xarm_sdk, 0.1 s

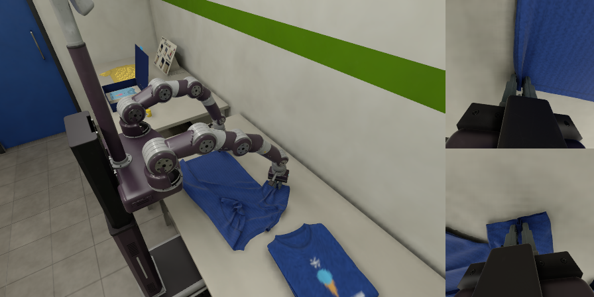R 607 -215 16, 12 9 -99, 62 -79 0, 13. L 512 215 15, 0 0 -100, -100 0 0, 17. Base. Camera -73 -910 1034, 37 69 -63, 86 -50 -5
right.set_servo_cartesian([607.1, -215.4, 16.3, 179.9, -8.9, 38.3])
right.set_gripper_position(121)
left.set_servo_cartesian([512.2, 214.9, 15.3, 179.9, 0.1, -89.9])
left.set_gripper_position(153)
base.move(0.0, 0.0, 0.0)

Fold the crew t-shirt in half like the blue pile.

right.set_servo_cartesian([607.0, -215.6, 15.0, 179.9, -8.9, 38.3])
right.set_gripper_position(94)
left.set_servo_cartesian([512.4, 215.5, 15.3, 179.8, 0.1, -89.9])
left.set_gripper_position(126)
base.move(0.1, 0.0, 0.0)
